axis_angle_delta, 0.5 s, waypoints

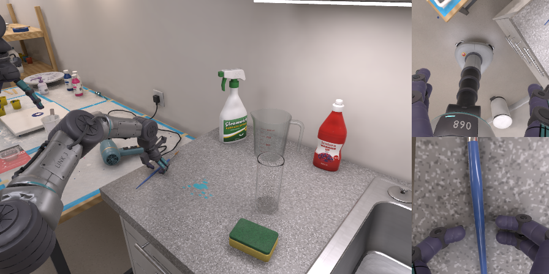R 473 -303 1, 18 -10 -98, -49 -87 0, 24, tips 0 -18 84, 8 17 84, -8 17 84. L 323 -44 296, 0 0 -100, 0 -100 0, 83, tips 0 50 96, 8 -49 97, -8 -49 97. Camera -263 -460 525, 87 0 -48, -2 -100 -3

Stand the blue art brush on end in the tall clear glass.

right position: 0.0 0.0 -0.2; gripper: 2.4; thumb: 0.0 0.0 0.0; index: 0.0 -0.1 0.0; middle: 0.0 -0.1 0.0
left position: 0.0 0.0 0.0
